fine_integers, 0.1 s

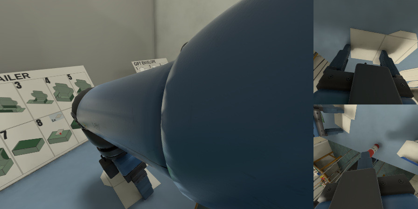R 351 -51 126, -30 46 -84, 46 -70 -55, 0. L 316 157 16, 1 -30 -96, 100 0 0, 77. Base. Camera 70 285 321, 73 -58 -35, -63 -78 -2
35103,-5130,12631,-24684,-7444,2117,0,31630,15680,1572,20561,20601,-3051,7747,0,0,0

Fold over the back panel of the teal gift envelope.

35418,-5032,12565,-24685,-7429,2170,108,31694,15631,52,20506,20485,-2846,7347,21,1,-2
